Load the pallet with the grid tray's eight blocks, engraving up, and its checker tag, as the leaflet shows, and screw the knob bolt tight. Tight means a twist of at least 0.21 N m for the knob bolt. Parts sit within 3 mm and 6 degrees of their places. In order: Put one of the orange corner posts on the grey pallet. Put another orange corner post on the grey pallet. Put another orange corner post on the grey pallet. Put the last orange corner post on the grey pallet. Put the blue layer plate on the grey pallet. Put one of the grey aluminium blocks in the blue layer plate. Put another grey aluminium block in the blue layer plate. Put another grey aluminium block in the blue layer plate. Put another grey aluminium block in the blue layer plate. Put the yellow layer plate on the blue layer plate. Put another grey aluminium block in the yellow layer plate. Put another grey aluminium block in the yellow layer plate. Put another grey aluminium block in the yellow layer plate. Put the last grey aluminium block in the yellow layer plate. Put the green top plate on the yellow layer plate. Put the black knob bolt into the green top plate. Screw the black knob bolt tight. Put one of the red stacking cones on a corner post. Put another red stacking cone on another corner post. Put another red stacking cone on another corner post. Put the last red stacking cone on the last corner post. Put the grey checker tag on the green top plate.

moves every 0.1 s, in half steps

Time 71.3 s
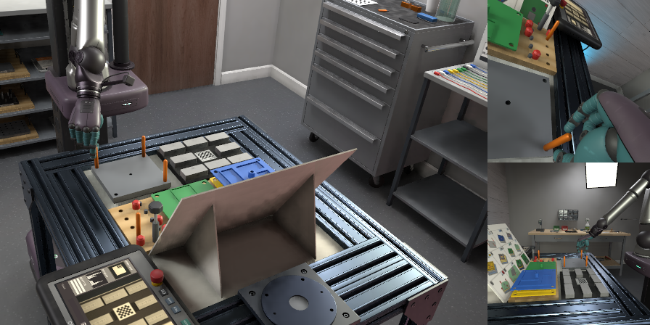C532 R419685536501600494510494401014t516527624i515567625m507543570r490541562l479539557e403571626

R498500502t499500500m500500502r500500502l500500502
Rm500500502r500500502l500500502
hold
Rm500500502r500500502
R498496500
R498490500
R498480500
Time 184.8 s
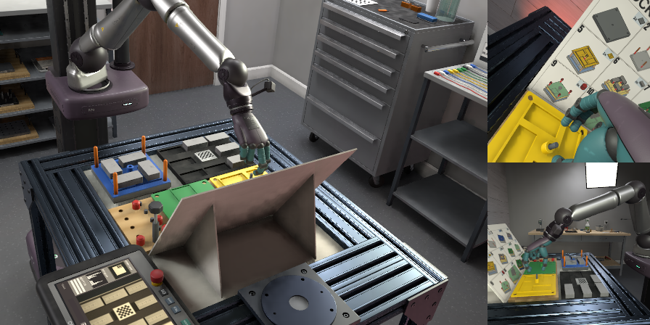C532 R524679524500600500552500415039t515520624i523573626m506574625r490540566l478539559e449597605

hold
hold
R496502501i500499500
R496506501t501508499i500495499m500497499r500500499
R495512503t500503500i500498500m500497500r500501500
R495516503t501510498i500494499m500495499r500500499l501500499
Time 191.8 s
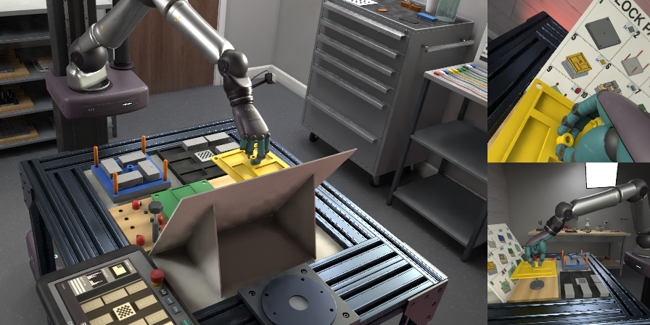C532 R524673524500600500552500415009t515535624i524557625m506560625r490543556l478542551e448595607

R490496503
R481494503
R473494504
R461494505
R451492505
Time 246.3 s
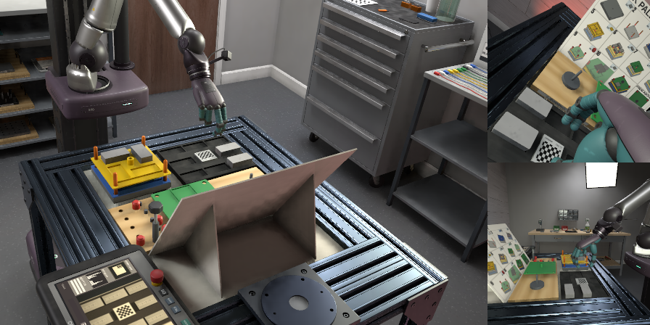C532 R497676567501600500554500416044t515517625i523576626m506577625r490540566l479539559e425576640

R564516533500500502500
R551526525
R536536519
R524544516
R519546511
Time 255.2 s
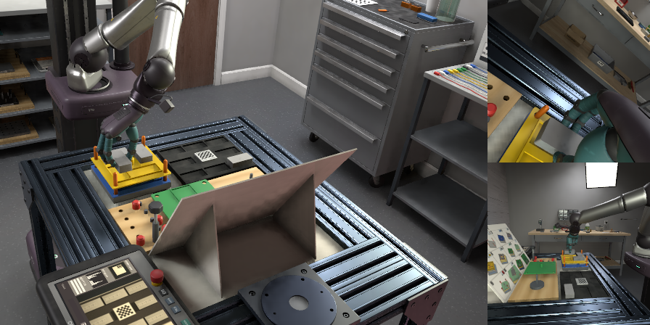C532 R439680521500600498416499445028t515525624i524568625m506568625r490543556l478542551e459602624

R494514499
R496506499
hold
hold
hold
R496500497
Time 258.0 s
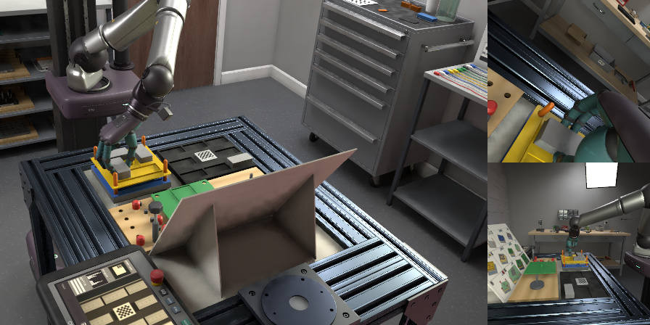C532 R439685521500600498416499446028t515524624i524567625m506568625r490543556l478542551e460603622

hold
R498504502
R498504500
hold
R496502499
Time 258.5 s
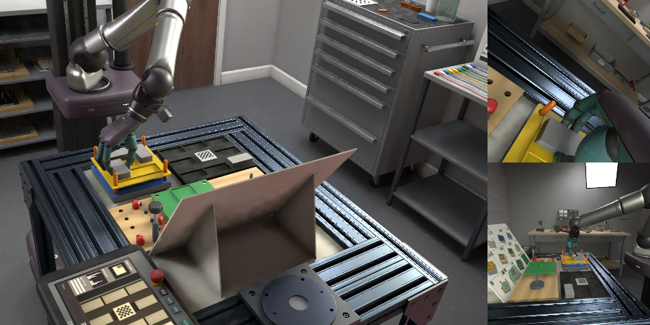C532 R439686521500600498416499446028t515524624i524567625m506568625r490543556l478542551e461604622

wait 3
Rt501514497i498492498m500494498
R498500500t499500500i500499500m500499500
Rt500498500i500502500m500502500
Rt500496500i501504500m500504500
Rt500494500i500509500m500508500r500499502l500499501
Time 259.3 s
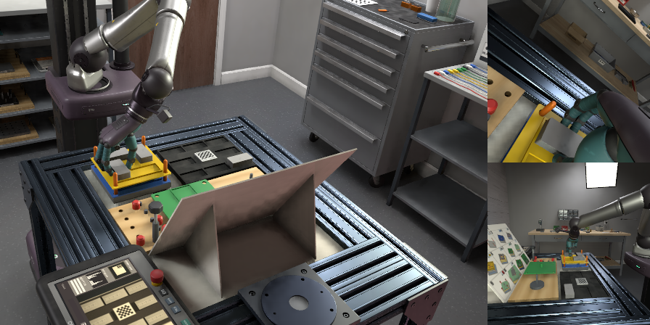C532 R438686520500600498416499446035t515521624i524570625m506571625r490543556l478542551e461604622

Rt500494500m500507500r500496504l500498505
Rt500497500i500505500m500504500r500499505l500499504
Ri500501500r500499503l501498504
Rr500500506l501499504
Rl501499504
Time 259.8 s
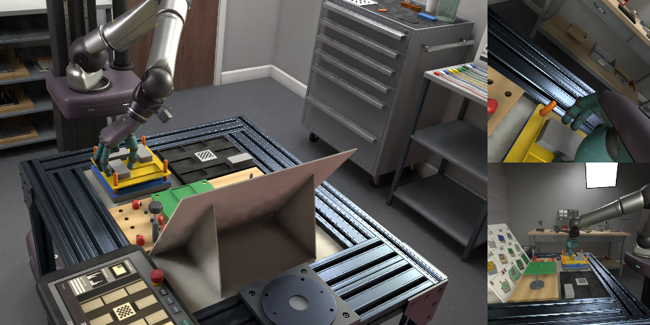C532 R439686520500600498416499446045t515517624i524577626m506576625r490541563l479539557e461604622

Rr500499505
hold
Rl500500501
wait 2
R498496502
R498492502
R498486502
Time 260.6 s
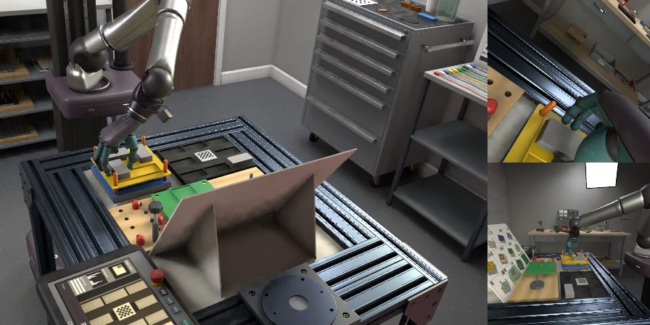C532 R439686520500600498416499446045t515517624i524577626m506576625r490540566l479539560e461604622

R498480502
R498472502
R500466502
R504460503500496500500
R511458506500490498500
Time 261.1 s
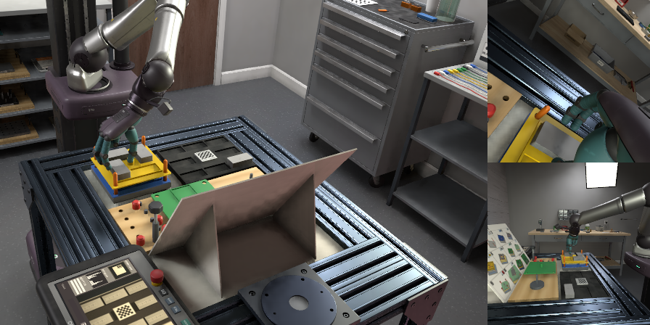C532 R439681521500600498416499445045t515517624i524577626m506576625r490540566l479539560e459601624

R526464514500482498500
R541472524500472500500
R558484531500464500500
R570492536500456500500
R578498537500454500500
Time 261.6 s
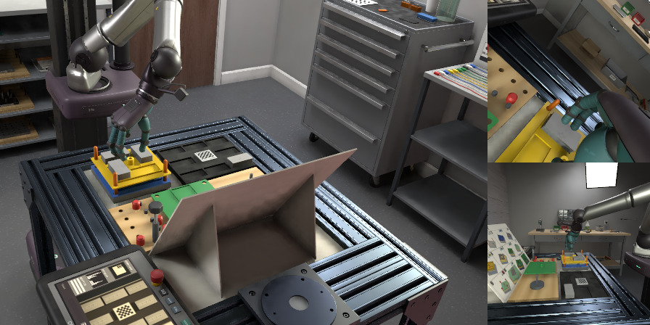C532 R448676525501600498429499430045t515517624i524577626m506576625r490540566l479539560e455596631

R577500539500452500500
R579500542500450500500
R577502543500450500500
R579502544500450500500
R581502542500450500500
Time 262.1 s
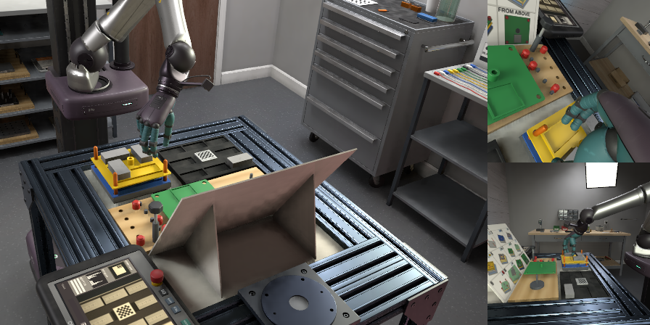C532 R464676533500600499456499410045t515517624i524577626m506576625r490540566l479539560e450591639

R581502540500452500500
R581502538500452500500
R579502540500452500500
R577500539500450500500
R577498539500450500500
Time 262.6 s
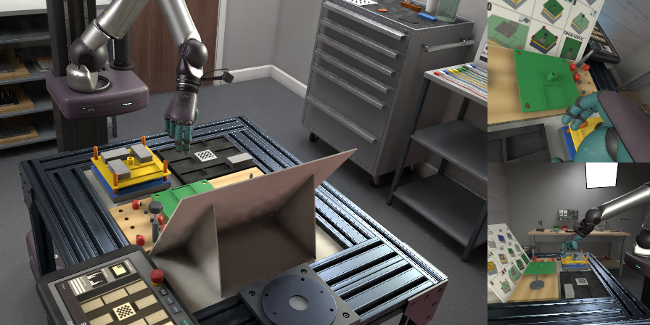C532 R481677541500600499489499401045t515517624i524577626m506576625r490540566l479539560e445588641

R577496539500450500500
R575496539502450500500
R573496539502452498500
R575498539500452498500
R579500542500452498500
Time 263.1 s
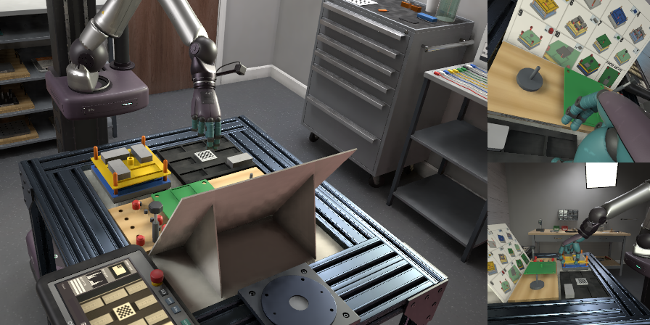C532 R497676549500600500523500403045t515517624i524577626m506576625r490540566l479539560e441585639

R577504541500454500500
R573506539500456500500
R562512531500464500500
R549522523500472498500
R536532517500482498500
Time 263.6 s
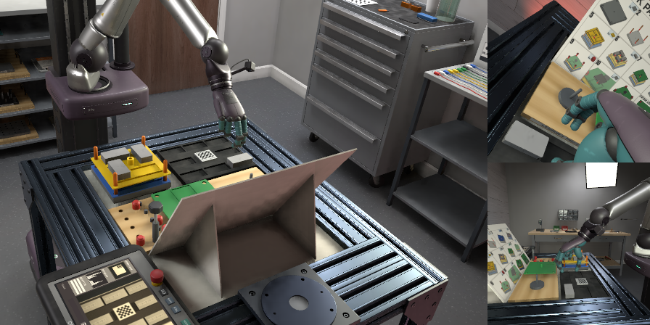C532 R510678555499600500548500412045t515517624i524577626m506576625r490540566l479539560e441584634

R526542514
R518544513
R513542510500498500500
R507532507
R504522503
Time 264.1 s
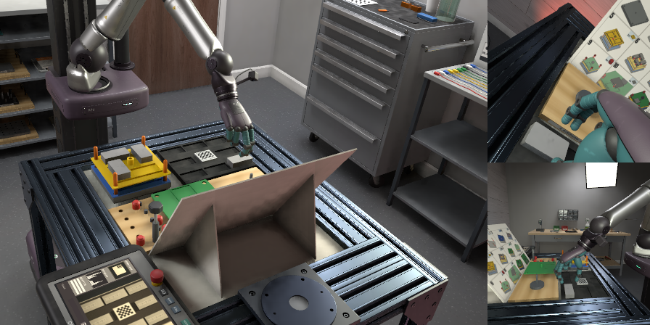C532 R516687558500600500553500415045t515517624i524577626m506576625r490540566l479539560e445588633

hold
hold
hold
R498500502
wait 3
R496502499
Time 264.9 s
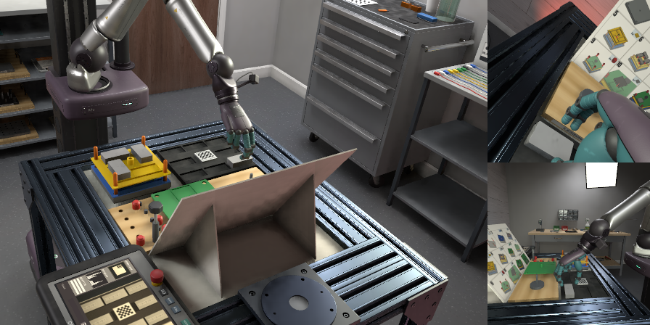C532 R516689558500600500553500415045t515517624i524577626m506576625r490540566l479539560e447589632

R496506499500498498500
R496512499
R496516499
R496520499
R496522499502500500500
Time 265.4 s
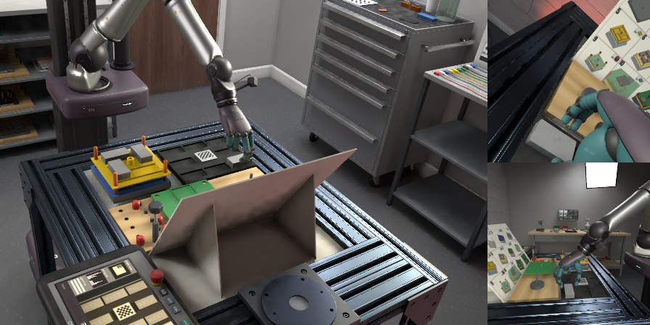C532 R516691558500600500554500416045t515517624i524577626m506576625r490540566l479539560e447589631

R496522499
R498520500
R498516500
R498512500
R498508500
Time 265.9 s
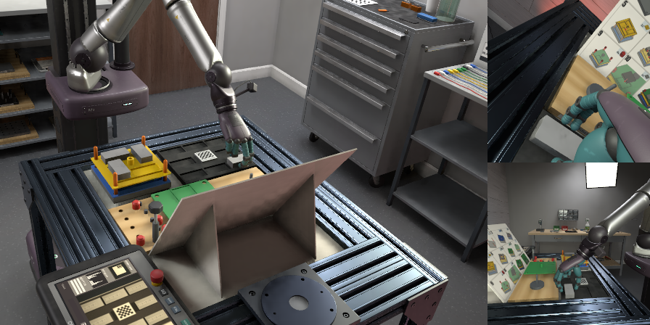C532 R516696558500600501554501416045t515517624i524577626m506576625r490540566l479539560e449591630

hold
hold
hold
hold
Rt500505500i500494500m500496500
R496498499
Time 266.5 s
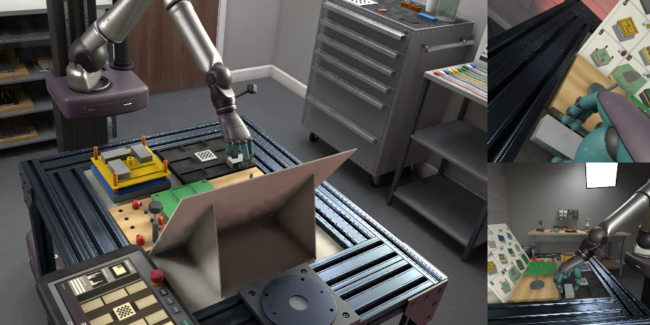C532 R516696557500600501554500416041t515519624i524576626m506575625r490540566l479539560e449591630

Ri500499499m500496500
R496498499t500504500i499501499m500496500
Rt500504500m500496500
Rm500496500
Rt500499500i500501500m500496500
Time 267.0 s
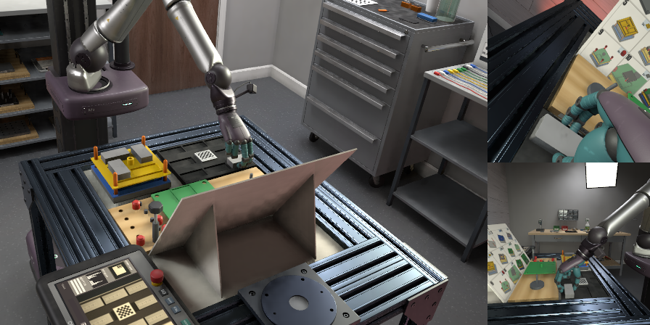C532 R516696557500600501554501416035t515523625i523575625m506569625r490540566l479539560e449591630

Rt500505499i500499500m500499499
Rt501516496i500493499m500494498r500501498l500501498
Rt502527492i499488498m500490496r500500497l501500497
Rt503528491i499488498m500488496
Rt503527491i499490498m500485495r500500497l501500497
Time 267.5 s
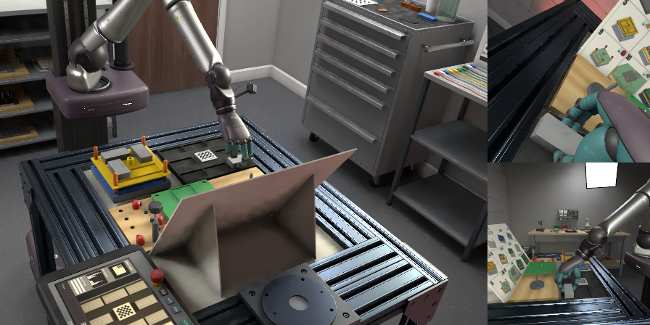C532 R516696557500600501554501416029t515526624i523570624m506569625r491540563l479539557e449591630

Rr500500497
Rl500500498
Rt502527491r499500497l500500498
R498496500
R498494500r500500497l500501498
R498492500
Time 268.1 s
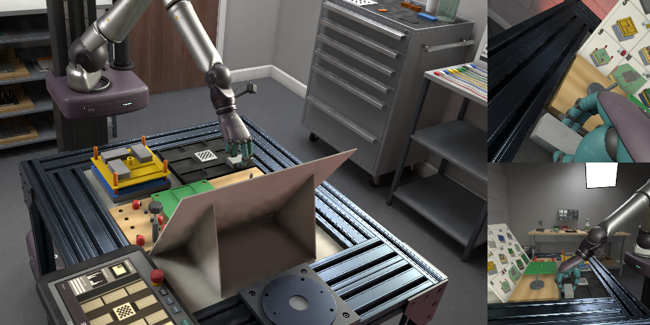C532 R516696557500600501554501416029t515526624i523569624m507569625r490540559l479539553e449591630

R498488502
R498480500m499485494r500501498l500501499
R496474499
R496466499
R496458499r499502499l500501499
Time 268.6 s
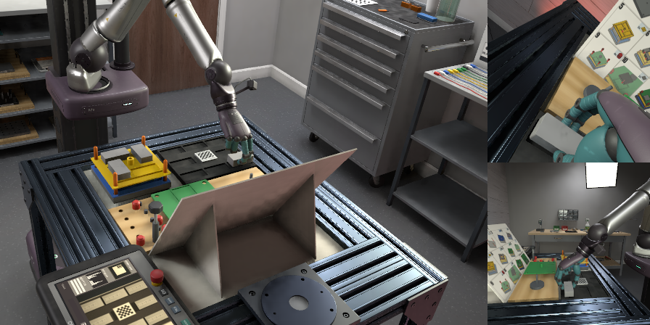C532 R516693557500600501554501416029t515526624i523570625m507569625r490541557l478541552e448589630

R498448500
R496440497
R493434495
R487432494e468478510
R475436490
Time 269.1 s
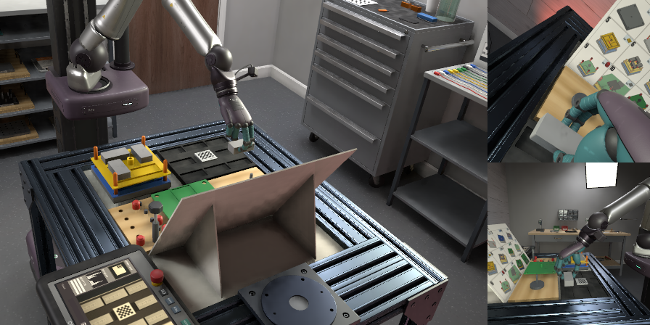C532 R515683557500600501554501416029t515526624i523570625m507569625r490542556l478542551e442585631

R464444485498498498500
R447458474
R436470469
R424480465
R418486464
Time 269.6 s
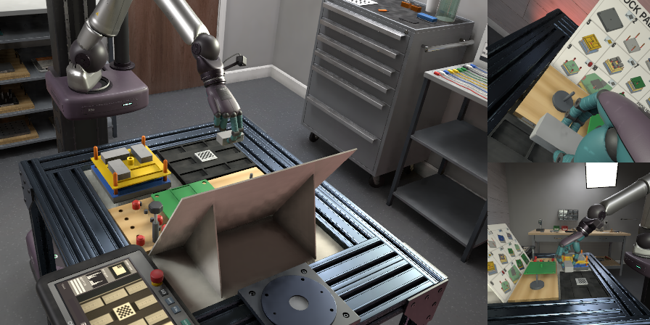C532 R507674552501600500555499416029t515526624i523570625m507569625r490542556l478542551e433580630

R413492461
R413494459
R413498459
R413498459498500500500
R411500459
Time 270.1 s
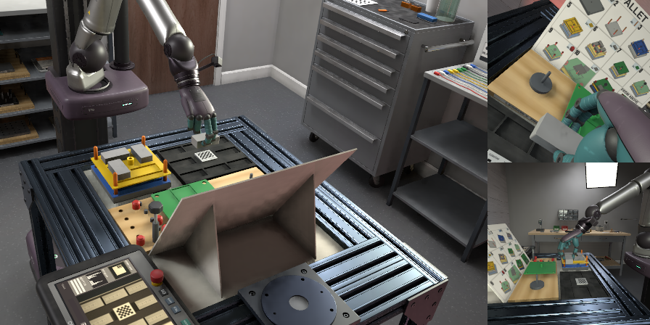C532 R488673543501600500555499416029t515526624i523570625m507569625r490542556l478542551e423576625

R413498459
R413498457
R413498455500498500500
R413498455
R413498455
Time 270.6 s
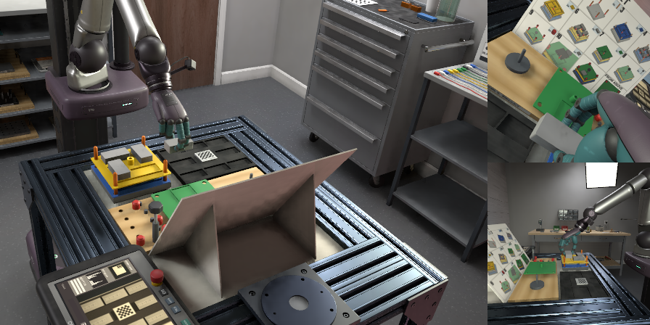C532 R473673535501600499555499417029t515526624i523570625m507569625r490542556l478542551e414574620

R415500458498500498500
R421506462
R430512468
R443520476
R458530482
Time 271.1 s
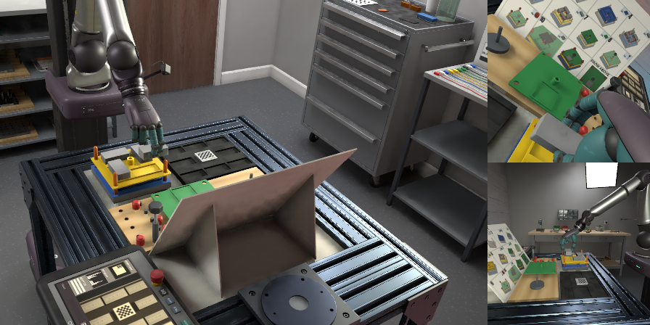C532 R457675527502600499555498417029t515526624i523570625m507569625r490542556l478542551e408574615

R473536488
R485536494
R490530497
R494520499
R498512500
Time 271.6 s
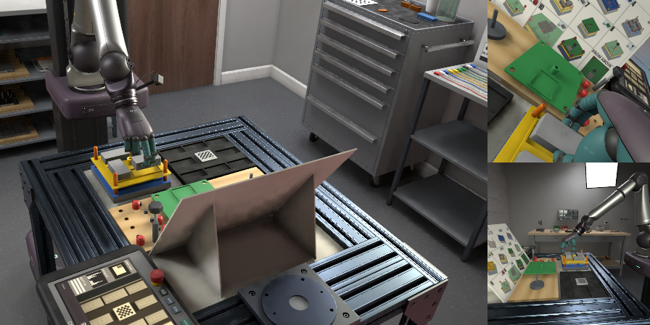C532 R453682525502600498555498417029t515526624i523570625m507569625r490542556l478542551e407575610

R498506502500498500500
hold
hold
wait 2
R498500500
R498502500
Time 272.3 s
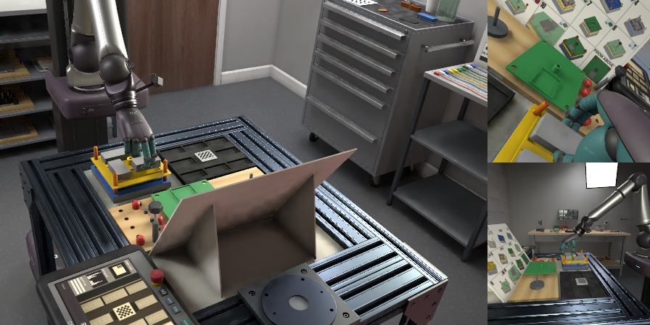C532 R453683525502600499556498417029t515526624i523570625m507569625r490542556l478542551e407575609

R498504502t502526492i500491498m499484494r500501500
R496504501
R496504501
R498504500
hold
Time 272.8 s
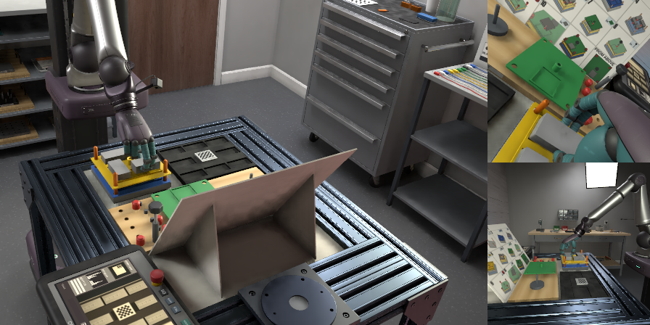C532 R453684525502600499556498417029t515526624i524570625m507569625r490543556l478542551e406575608

hold
hold
R498498502
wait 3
R496498499
hold
R496500499
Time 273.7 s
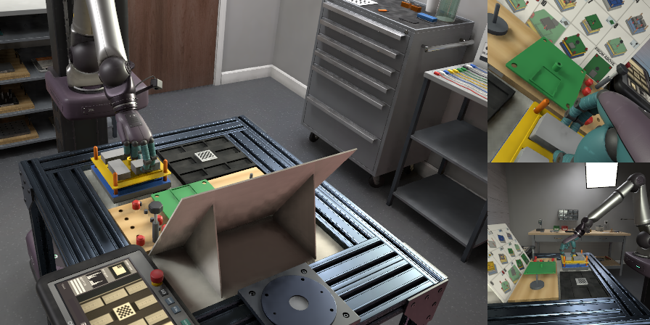C532 R453684525502600499556498417029t515526624i524570625m507569625r490543556l478542551e406575608

hold
R498502500
R498502500
R498504500
hold
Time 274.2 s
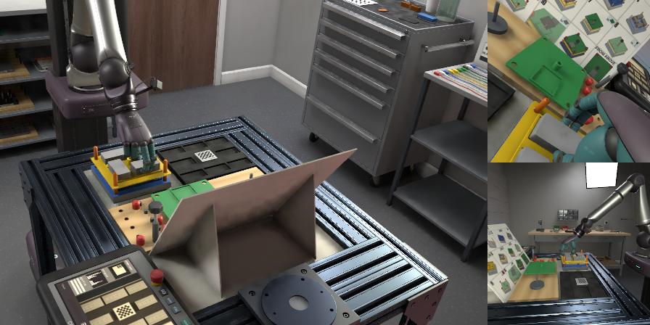C532 R453685525502600498556498417029t515526624i524570625m507569625r490543556l478542551e406576607

R498504502
hold
R497504504
R498502502
hold
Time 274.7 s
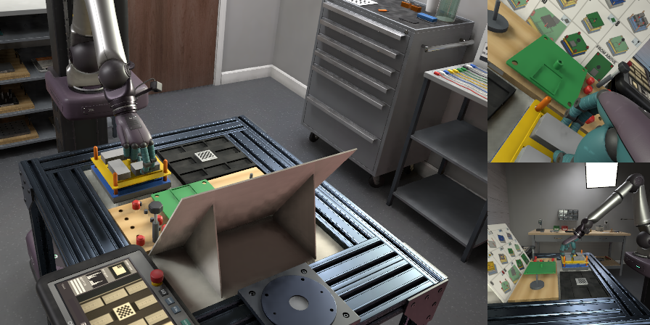C532 R453686525502600499556498417029t515526624i524570625m507569625r490543556l478542551e406576606

hold
hold
Rt501513497i499496499m499492497
Rt501500500i500499500m500499500
Rt500498500i500502500m500502500
Rt500496500i500504500m500504500
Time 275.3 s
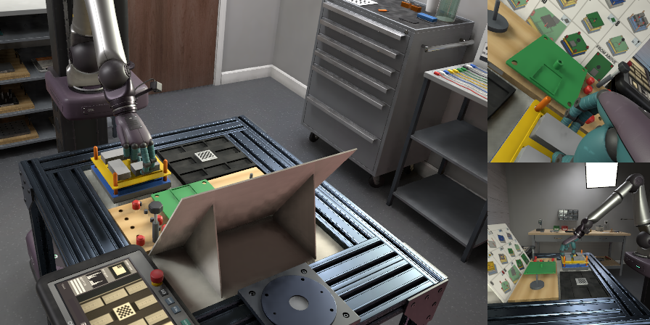C532 R453686525502600499556498417033t516523625i524571625m507571626r490543556l478542551e406576606

Ri500504500m500504500
hold
Rt500497500i500499500r500499502l500499501
Rr500500504l501498505
Rt499499500i500499501r500499504l500499504
Ri500501501r500498506l500499503
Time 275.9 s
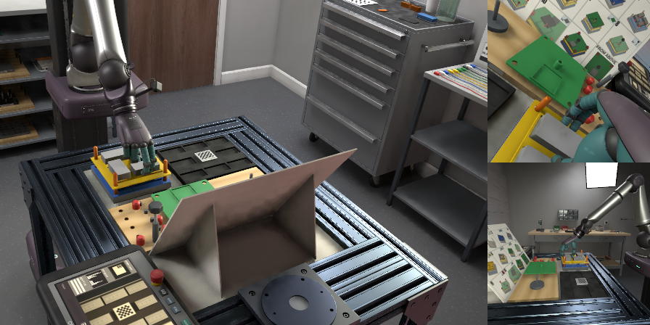C532 R453686525502600499556498417039t516520624i524573625m507574625r490542560l478540555e406576606

Rr500498505l501498503
Rr500499504l501498503
hold
Rr500500502
Rl500501501
hold
Rl500501501
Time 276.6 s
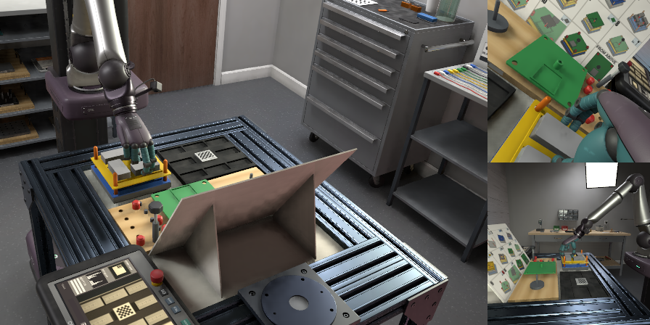C532 R453686525502600499556498417039t515520624i524574626m507574625r490540566l479539559e406576606

Rl500500501
hold
R498494502
R498488502
R498482502
R498476502
R500470500
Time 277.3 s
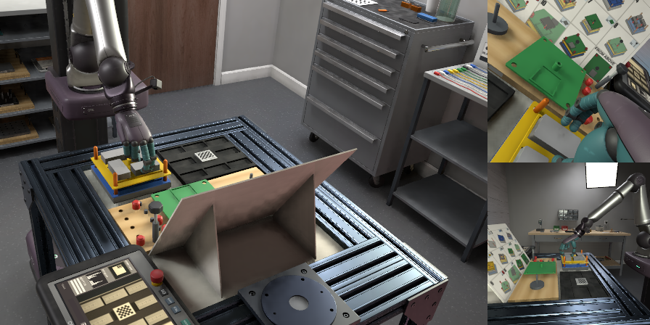C532 R453684525502600499556498417039t515520624i524574626m507574625r490540566l479539559e406575608

R503464496
R511464492
R522468485500502500500
R538476477
R549482467500504500500
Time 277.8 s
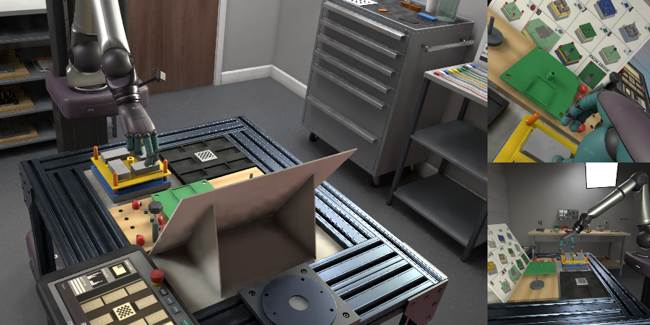C532 R456677523502600499556498417039t515520624i524574626m507574625r490540566l479539559e409575610

R560488460e558520478
R569492453500504502500
R576496450
R578498450500502502500
R576500452502504500500
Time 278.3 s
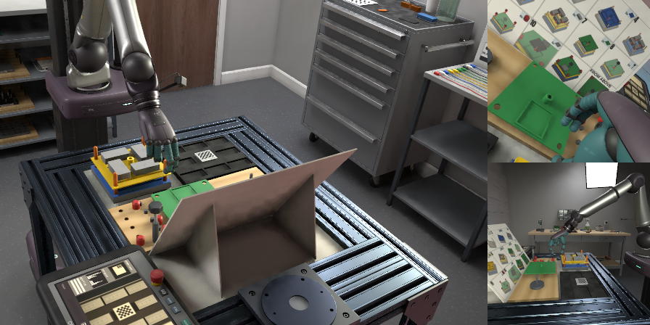C532 R470676513500600499554499416039t515520624i524574626m507574626r490540566l479539559e421580605

R573502454
R569506457
R564510461500502500500
R553512465
R543514470
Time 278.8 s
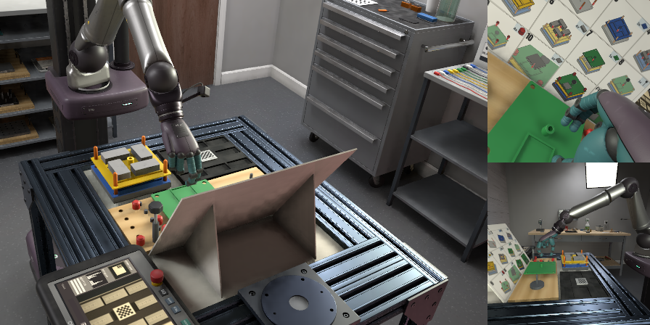C532 R484678505500600500552500415039t515520624i524574626m507574626r490540566l479539559e432588599

R529512478
R518510484
R510506489
R503504494
hold
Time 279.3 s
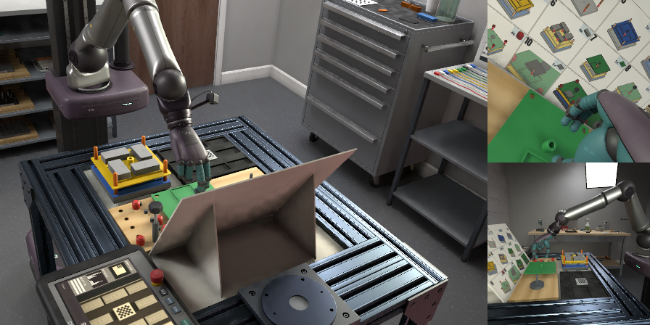C532 R488680501500600500552500415039t515520624i524574626m507574626r490540566l479539559e436592596

hold
hold
R498500502t500504499i500497499m500498499
R498504500t501513497i499493498m500494498r500500498l500501498
R500512500t501506499i499496499m500497499r500500499l501500500
R500520502t501514497i499493499m499493498r500500498l500501498
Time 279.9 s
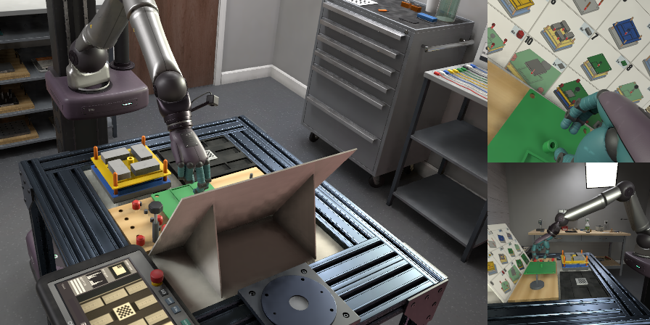C532 R488681501500600500552500415026t516528623i523569624m507570624r490540565l479539559e436592595

R500526502t500499501i500501501m500500501r500500501l500500501
R500530502t499494502i501503501m500502501l500500501
R498532500
R498534500
R498530500
